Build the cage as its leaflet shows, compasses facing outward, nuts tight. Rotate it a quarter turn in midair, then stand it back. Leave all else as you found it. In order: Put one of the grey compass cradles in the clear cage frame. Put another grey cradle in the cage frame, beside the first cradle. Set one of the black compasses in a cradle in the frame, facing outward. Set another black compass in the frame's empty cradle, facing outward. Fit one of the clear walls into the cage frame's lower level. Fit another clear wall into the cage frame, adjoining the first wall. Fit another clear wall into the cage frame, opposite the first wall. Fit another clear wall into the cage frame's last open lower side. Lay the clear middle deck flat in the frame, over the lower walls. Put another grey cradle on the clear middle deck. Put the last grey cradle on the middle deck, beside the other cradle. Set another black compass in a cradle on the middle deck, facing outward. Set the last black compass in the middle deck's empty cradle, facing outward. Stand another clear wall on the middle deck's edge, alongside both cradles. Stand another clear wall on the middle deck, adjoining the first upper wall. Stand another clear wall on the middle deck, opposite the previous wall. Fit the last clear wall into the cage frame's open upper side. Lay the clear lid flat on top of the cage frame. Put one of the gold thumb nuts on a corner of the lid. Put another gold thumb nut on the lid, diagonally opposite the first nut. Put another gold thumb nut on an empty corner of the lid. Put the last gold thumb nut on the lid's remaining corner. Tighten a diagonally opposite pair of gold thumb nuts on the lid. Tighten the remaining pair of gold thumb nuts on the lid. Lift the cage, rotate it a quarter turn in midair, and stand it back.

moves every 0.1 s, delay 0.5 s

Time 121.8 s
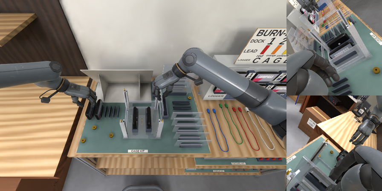C551 R521621344499600496401498486001t517538624i524556625m506554624r487552620e602578285 L427637348500600500401500483033t516478624i526428625m506429625r485428621e382538279 E499552

R500522500
R500530500
R500535500
R501536500
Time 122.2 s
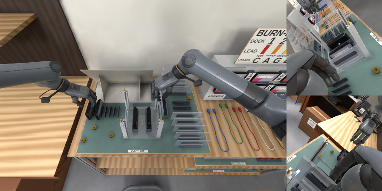C551 R521622344499600496401498486001t517538624i524556625m506554624r487552620e602578285 L427637348500600500401500483033t516478624i526428625m506429625r485428621e382538279 E499552

R501535499
R500536500
R500536500
R500535500
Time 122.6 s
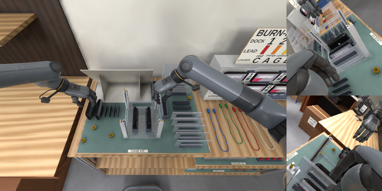C551 R521630344499600496401498486001t517538624i524556625m506554624r487552620e600581284 L427637349500600500401500483033t516478624i526428625m506429625r485428621e382538279 E499552

R500534499
R500528500
R501522500
R500516499
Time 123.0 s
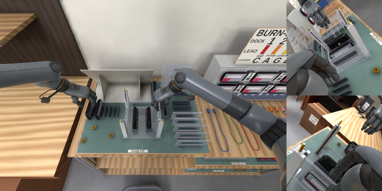C551 R521646344499600496401498486001t517538624i524556625m506554624r487552620e597587283 L427637349500600500401500483033t516478624i526428625m506429625r485428621e382538279 E499552

R501512499t502520492r500498499
R500506500
hold
hold
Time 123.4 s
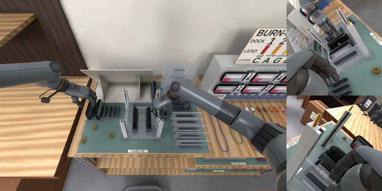C551 R521661344499600496401498486001t517538624i524556625m506554624r487552620e593592282 L427637348500600500401500483033t516478624i526428625m506429625r485428621e382538279 E499552

hold
Rt501510497i499493498m500498499r500499499
Rt499500500i500499500m500499500r500499500
Rt500499500i500501500m500501500r500501500
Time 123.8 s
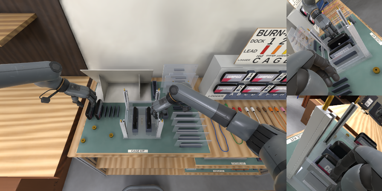C551 R521666344499600496401498486001t517538624i524556625m506554624r487552620e591594282 L427637349500600500401500483033t516478624i526428625m506429625r485428621e382538279 E499552

Rt500499500i500502500m500502500r500502500
Rt500499500i500502500m500503500r500503500
Rt500498500i500503500m500503500r500503500
Rt500493499i501507499m500507500r499509500
Rt500494499i501505499r499509500
Rt500496500
hold
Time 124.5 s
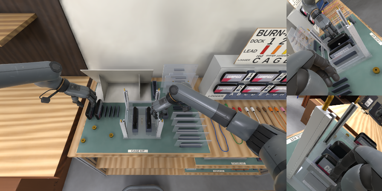C551 R521666344499600496401498486004t517536624i524558625m506556624r487553620e591594282 L427637349500600500401500483033t516478624i526428625m506429625r485428621e382538279 E499552

Rm500501500
hold
hold
hold
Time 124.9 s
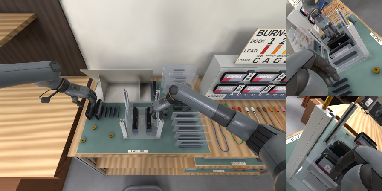C551 R521666344499600496401498486016t517531623i525563625m506562624r486561620e591594282 L427637348500600500401500483033t516478624i526428625m506429625r485428621e382538279 E499552

R500494500e504495501
R500484500
R501472500
R501462499
R501454500500501500500
R501451500500502501500
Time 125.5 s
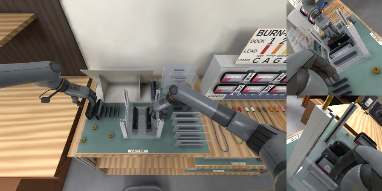C551 R521666344499600496401498486018t517529624i525564624m506564624r486564621e591594282 L427637348500600500401500483033t516478624i526428625m506429625r485428621e382538279 E499552

R505455501500506501500
R513465502500514500500
R520479503500521500500
R523496503500525500500e522492478
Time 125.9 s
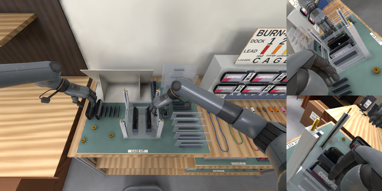C551 R522655344499600497401498487018t517529624i525564624m506564624r486564621e595589282 L427637348500600500401500483033t516478624i526428625m506429625r485428621e382538279 E499552

R525509503500527500500
R526515504500528500500
R525517504501528500500
R525518504501528499500
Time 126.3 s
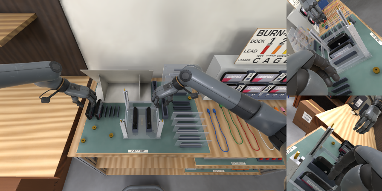C551 R524636345498600498400498498018t517529624i525564624m506564624r486564621e603583280 L427637348500600500401500483033t516478624i526428625m506429625r485428621e382538279 E499552

R525518504501528499500
R526518504501528500500
R525518504501528500500
R525518504501528499500
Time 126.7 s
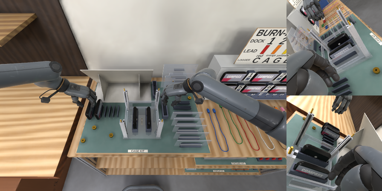C551 R534638346498600498407498537018t517529624i525564624m506564624r486564621e611581269 L427637349500600500401500483033t516478624i526428625m506429625r485428621e382538279 E499552

R525518504501528499500
R524517504501527499500
R522515503501524499500
R518513502500520499500
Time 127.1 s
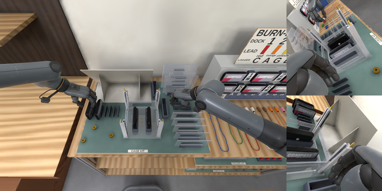C551 R545645348498600500431498572018t517529624i525564624m506564624r486564621e613585258 L427637349500600500401500483033t516478624i526428625m506429625r485428621e382538279 E499552

R514511502500516500500
R510508502500511500500
R506505501500507499500
hold
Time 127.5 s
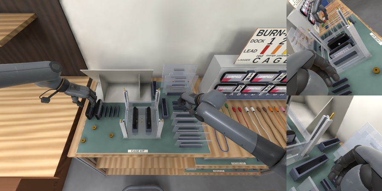C551 R556652350499600502466497594018t517529624i525564624m506564624r486564621e609594249 L427637349500600500401500483033t516478624i526428625m506429625r485428621e382538279 E499552

hold
hold
R500507500
R500515500
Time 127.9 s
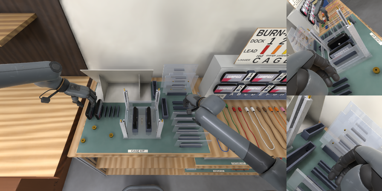C551 R562656351499600503489497599018t517529624i525564624m506564624r486564621e604600245 L427637349500600500401500483033t516478624i526428625m506429625r485428621e382538279 E499552

R500519499
R500520499
R500518500501500501500
R500514500
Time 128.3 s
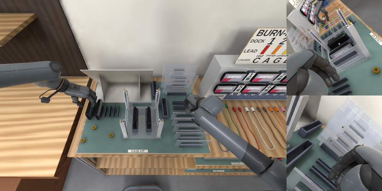C551 R563657351500600503492497600018t517529624i525564624m506564624r486564621e604601245 L427637349500600500401500483033t516478624i526428625m506429625r485428621e382538279 E499552

R500508499
hold
hold
R500500500t500504500i500498500m500498500r500498500
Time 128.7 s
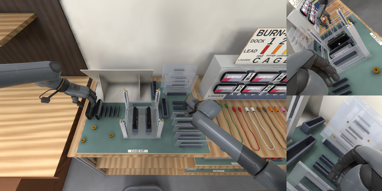C551 R563664351500600503492497600018t517529624i525564624m506564624r486564621e601603244 L427637348500600500401500483033t516478624i526428625m506429625r485428621e382538279 E499552

Rt500506500i500496500m500496500r500496500
Rt500506500i500496500m500496500
Rt500505500i500496500m500496500r500496500
Rt500505500i500496500m500495500r500496500
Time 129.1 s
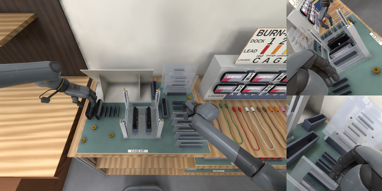C551 R563668351500600504492496600018t517529624i525564624m506564624r486564621e600605244 L427637349500600500401500483033t516478624i526428625m506429625r485428621e382538279 E499552

Rt500505500i500496500r500496500
Rm500495500r500496500
Rt500503499i500499500m500499500r500495500
Rt501510496i500495498m500498499
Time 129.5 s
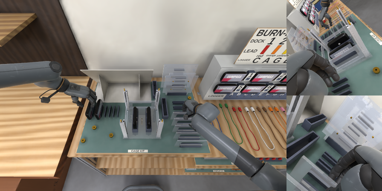C551 R563668351500600504492496600009t517535624i525560624m506560624r486560621e600605244 L427637349500600500401500483033t516478624i526428625m506429625r485428621e382538279 E499552

Rt502517494i499492497m500497498
Rt503521491i499489495m500495497r500497499
Ri499490496
Ri499489496
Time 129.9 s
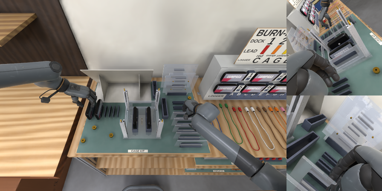C551 R563668351499600504492496600003t516537625i524558625m506556625r487555621e600605244 L427637349500600500401500483033t516478624i526428625m506429625r485428621e382538279 E499552

Rt502520493m500495498
hold
hold
hold
R500489500
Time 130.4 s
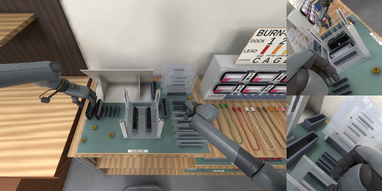C551 R563668351500600504492496600001t517539624i524557625m506556624r487554621e600605244 L427637349500600500401500483033t516478624i526428625m506429625r485428621e382538279 E499552

R500477500
R500465500
R500456500
R500451500
R499449500
R497449499
R492450497t503519492r500496498
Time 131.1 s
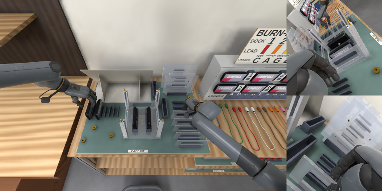C551 R563664351500600504492496600001t516539624i524557625m506556625r487554621e601603244 L427637348500600500401500483033t516478624i526428625m506429625r485428621e382538279 E499552

R482455493
R473460489
R463472485
R456481482
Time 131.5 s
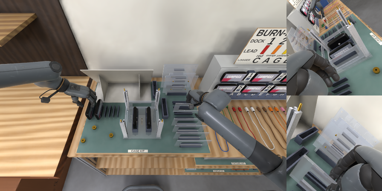C551 R563643351500600504492496600001t517539624i524557625m506556625r487554621e607598245 L427637349500600500401500483033t516478624i526428625m506429625r485428621e382538279 E499552

R454487481e486508519
R453490481
R453491481499499500500
R453491481499498500500
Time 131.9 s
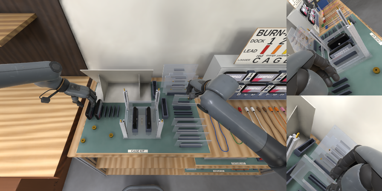C551 R556624348500600504492496600001t517539624i524557625m506556624r487553621e608595249 L427637348500600500401500483033t516478624i526428625m506429625r485428621e382538279 E499552

R452491481
R453491481499498501500
R453491481
R454493481500498500500
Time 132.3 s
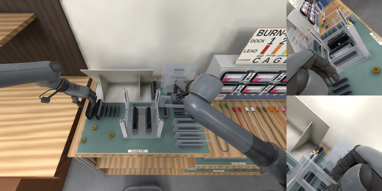C551 R536617340500600504492496600001t517539624i524557625m506556624r487553621e603599257 L427637349500600500401500483033t516478624i526428625m506429625r485428621e382538279 E499552

R457498482500498500500
R463503484499498501500
R477511490e488502503
R492516497
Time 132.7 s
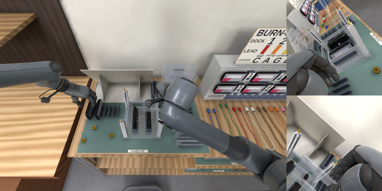C551 R516613332500600503490497599001t517539624i524557625m506556624r487553621e591604267 L427637348500600500401500483033t516478624i526428625m506429625r485428621e382538279 E499552

R500512500
hold
R501500500
hold
